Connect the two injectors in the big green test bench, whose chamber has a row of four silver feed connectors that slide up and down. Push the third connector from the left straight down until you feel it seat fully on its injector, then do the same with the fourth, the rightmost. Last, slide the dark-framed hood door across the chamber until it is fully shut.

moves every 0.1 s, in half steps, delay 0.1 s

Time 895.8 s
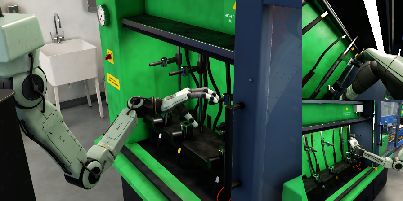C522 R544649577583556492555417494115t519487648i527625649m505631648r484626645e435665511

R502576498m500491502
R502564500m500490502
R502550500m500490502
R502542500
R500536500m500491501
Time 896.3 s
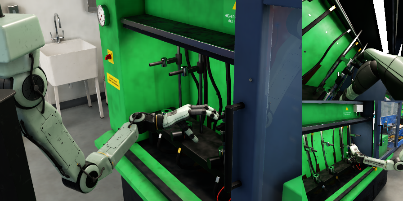C522 R544665577583556492555417494115t519487647i527625649m505627650r484626645e433667508

R500524500
R502518500
Rm500484503
Rm500483503
R502508500m500482503
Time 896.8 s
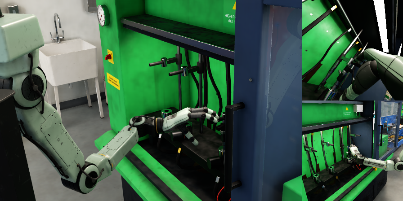C522 R544667577583555492554416494115t519487647i527625649m505632648r484626645e433667508

R502478498m500480503
R501444494m500480503
R501416486m501486502
R502402476m500503500
R506402463m500511499
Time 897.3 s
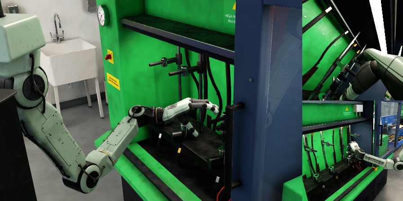C522 R544653575582557492556418494112t519487647i527625649m505612652r484626645e433667508

R512404455m500512498
R515412448
R519420444
R528434441m500501500
R538450436
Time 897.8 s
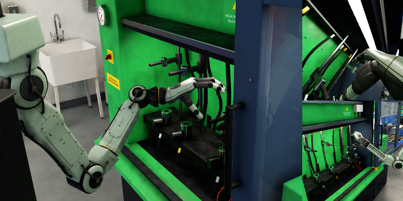C522 R548629561582557492557418494115t520487647i527625649m505625650r484626645e437666507

R548474437
R552494441
R546514453
R533530467
R516540482
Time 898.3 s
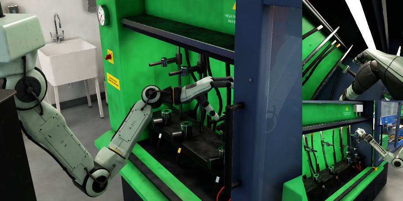C522 R561627546582557492557418494115t520487647i527625649m505626650r484626645e443666503

R505542493
R500544498
R500546500
R500556500
R502572498
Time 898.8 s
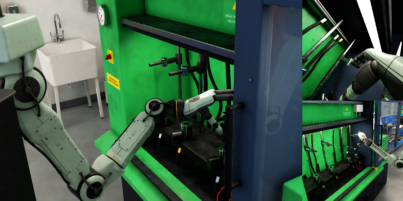C522 R562638544582556492556417494115t520487647i527625649m505630649r484626645e439668498

R504578500m500494501
R502578500m500493502
R502576500m500492502
R502574500m500491502
R500560500m500491502
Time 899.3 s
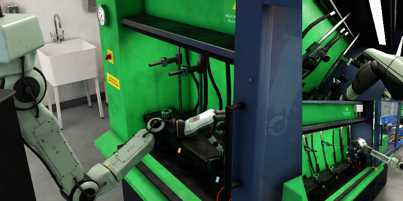C522 R562657544583556492555417494115t520487647i527625649m505629649r484626645e434671494

R500546500m500491502
R502540500
R500536500m499492501
R500524500m499491501
R502518500
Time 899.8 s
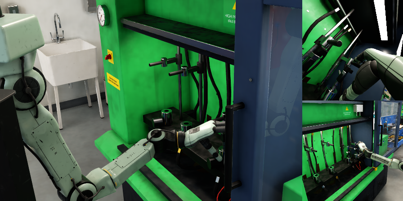C522 R562667544583555492555417494115t520487647i527625649m505632649r484626645e433671492

Rm500485502
Rm500483503
R500508498m500482503
R489480491508502503500m501481503
R476452480518504500500m500480503
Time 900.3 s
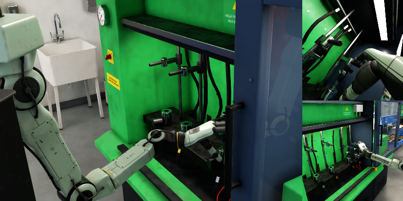C522 R562666544583555492555417494115t520487647i527625649m505630649r484626645e432671492

R459442470526506497500
R446444461531506493500m500500499
R442454458535508490500m500510499
R444464457535508490500m500512499
R448466459535508490500
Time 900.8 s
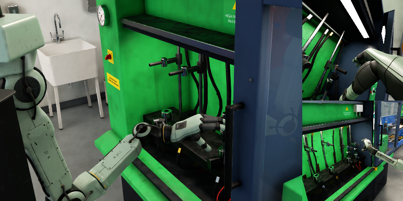C522 R549652535586551503549419468115t520487647i527625649m505620651r484626645e424674486

R449466457535508490500m500504499
R451466455535508490500
R453466452533508491500
R459466448533508491500
R464466445535508490500
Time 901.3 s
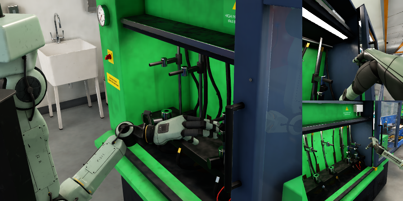C522 R536643523590541513540431440115t520487647i527625649m505626650r484626645e414675477

R472466440535508490500
R480466436535508490500
R485464429535508490500
R489464427533508491500
R494464424533508491500
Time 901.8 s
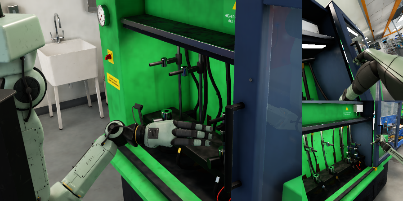C522 R529633506594528519530453417115t520487647i527625649m505626649r484626645e407675471

R500464422535508490500
R512464418533508491500
R526464417531508491500
R542468419527508491500
R557474428521506494500
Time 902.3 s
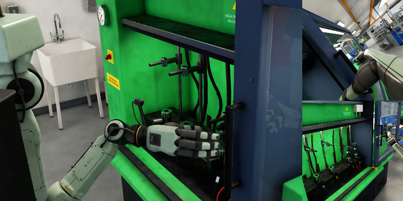C522 R533622484597514520522479405115t520487647i527625649m505626649r484626645e406675472

R570480453516506496500
R573484483512506497500
R560492516
R542498534
R521498528500500500500
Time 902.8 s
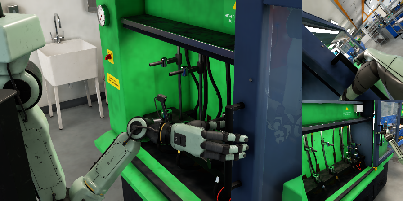C522 R550618478598508518519490402115t520487647i527625649m505626649r484626645e422675478

hold
hold
hold
R491502515
R483502532
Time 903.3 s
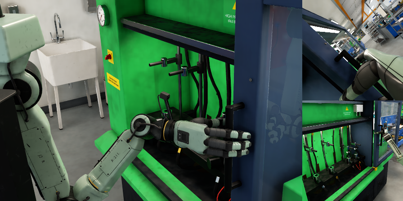C522 R551618480598508518519490402115t520487648i527625649m505626649r484626645e426674479

R480500538
R480500540
R475498553i500494502
R469498569i500492503
R459500591i500490504
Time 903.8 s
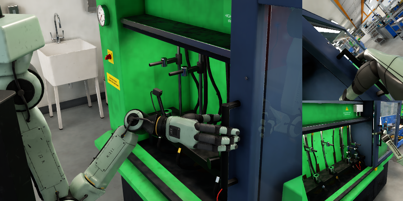C522 R545618490598508518519491402115t520487647i527633646m505626649r484626645e423674480

R452500605i501487505
R447500612498496500500i501483506
R445500612498492500500i501484505
R448500606498490500500i501485505
R448502602498488500500i501488504
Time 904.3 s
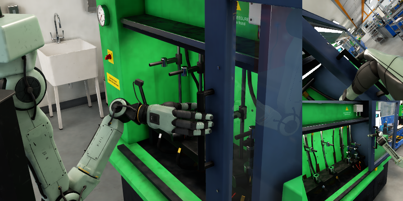C522 R530618515598508520521491403115t520487647i527626649m505626649r484626645e422674485

R446502600498486500500
R446502602498484500500
R444502602498482500500
R444502602498480500500
R442500602498480500500i500492502
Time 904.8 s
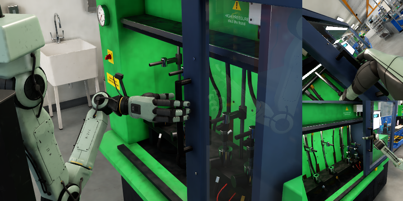C522 R515618540595508531531491406115t520487647i528623650m505626649r484626645e420674490

R442502602498482500500
R442502602498482500500i500493502
R440502604498482500500i500496501
R440502602498480500500i500499500
R440502600498480500500i500499500
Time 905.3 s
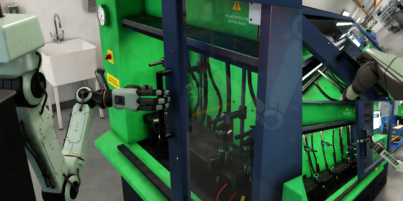C522 R498618566589508544545491411115t520487647i528621650m505626649r484626645e417672499

R439502598498482500500i500499500
R440502600498482500500i499500500
R438500601498482500500i500501500
R433500599498482500500
R433502597500482500500i500498500
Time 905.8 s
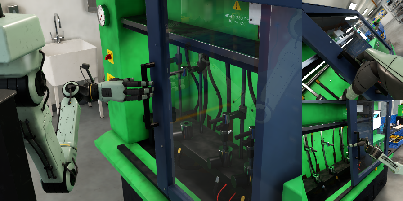C522 R482618591582508557558490419115t520487647i527626649m505626649r484626645e414669510

R435500595500480500500i500494502
R435498597498480498500
R433498599498482498500i500491503
R434500601498482500500i501488504
R434500601498482500500i502486505
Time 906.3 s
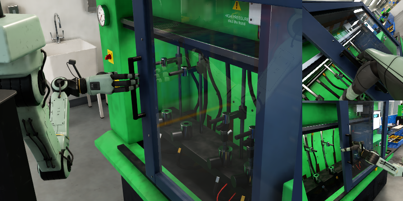C522 R465618616572508569569491429115t520487647i526631647m505626649r484626645e408664522

R436502601498480498500i502487505
R436500601498480498500i501487504
R435500599498480500500i501486504
R436500601498480500500i501489503
R434500601498480498500
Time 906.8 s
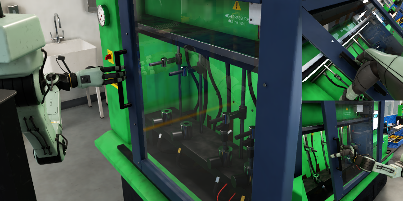C522 R449618641560507579580491440115t520487647i528620651m505626649r484626645e402655535

R433500599498480498500i500497501
R439500590498482500500i500499500
R444500582498484500500i500501500
R449500573498484500500i500501500
R454500565498486500500i500501500
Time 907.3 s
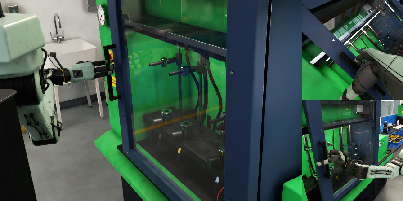C522 R433618665549508587587490452115t520487647i527621650m505626649r484626645e396643547

R461500554500488500500i501500500
R468500545500490500500i501498501
R474500539498492500500
R477500532498494500500i500497501
R481500528
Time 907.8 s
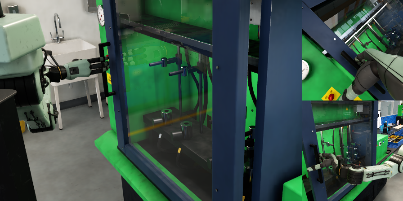C522 R425618678542508590591491459115t520487647i528627648m505626649r484626645e393634555

R484500524498496498500i500494502
R490498517
Ri500492503
hold
Ri501490503
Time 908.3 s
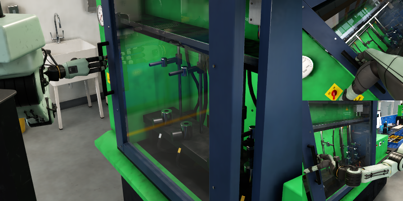C522 R423618681541508591591490460115t520487647i527629648m505626649r484626645e392629558

R494500505i501490503
R498502484i502490503
R498502460i502491503
R476502440
R451500429i500502499
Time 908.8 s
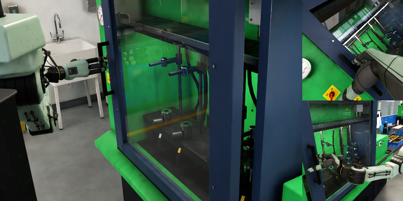C522 R423618675540508591591490461115t520487647i528616652m505626649r484626645e392636553

R438500426i499508498
R437500430i499509497
R444500441
R457500454
R473500475
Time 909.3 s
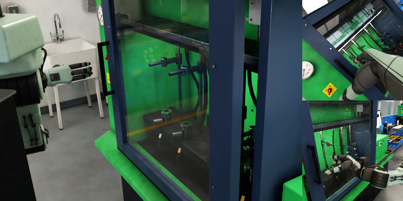C522 R407618656540508591591490461115t520487647i527620651m505626649r484626645e386647540

R491500491
hold
hold
hold
hold
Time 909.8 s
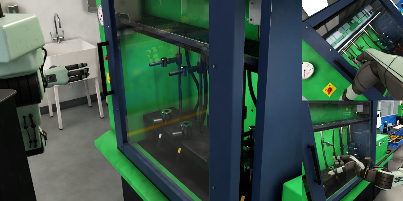C522 R405618654540508591591489461115t520487647i527620651m505626649r484626645e385649538

hold
hold
hold
hold
hold
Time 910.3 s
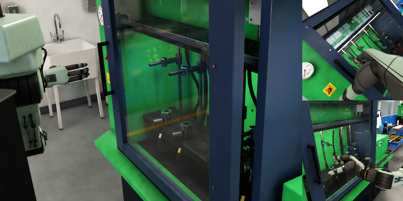C522 R405618654540508591591489461115t520487647i527620651m505626649r484626645e385649538

hold
hold
hold
hold
hold
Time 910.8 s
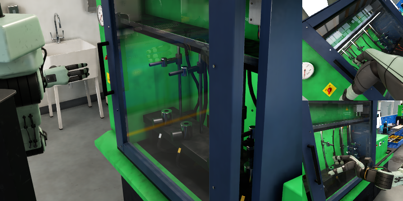C522 R405618654540508591591489461115t520487647i527620651m505626649r484626645e385649538

done
